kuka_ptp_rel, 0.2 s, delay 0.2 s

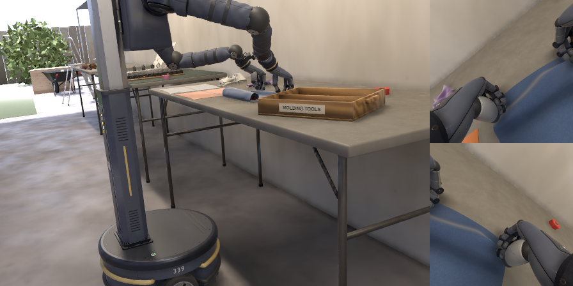R joints 69 29 -101 84 34 -53 84, 609 -105 813, 0 7 -100, 100 -3 0, 0, tips 16 44 121, 21 57 124, 4 59 123, -12 58 121, -28 60 109. L joints 36 18 -48 83 15 -66 45, 607 84 813, 0 -7 -100, -100 3 0, 0, tips 16 -46 120, 21 -56 124, 4 -60 123, -13 -58 122, -28 -60 109. Torso joints 738. Base. Camera -417 -1678 1086, 39 89 -25, 91 -42 -8

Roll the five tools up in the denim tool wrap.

R: PTP_REL {A1 -0.07, A2 0.09, A3 -0.01, A4 0.10, A5 -0.11, A6 0.01, A7 0.07}
R: GRIP(0.4)
R: SET_index({index_x 0.0, index_y -1.0, index_z 0.0})
R: SET_ring({ring_x 0.0, ring_y -1.3, ring_z -0.1})
R: SET_little({little_x -0.1, little_y -1.1, little_z 0.0})
L: PTP_REL {A1 -0.21, A2 0.15, A3 0.00, A4 0.43, A5 -0.08, A6 -0.17, A7 0.12}
L: SET_middle({middle_x 0.0, middle_y 1.2, middle_z -0.1})
L: SET_ring({ring_x 0.0, ring_y 0.9, ring_z -0.1})
L: SET_little({little_x 0.0, little_y 1.0, little_z 0.0})
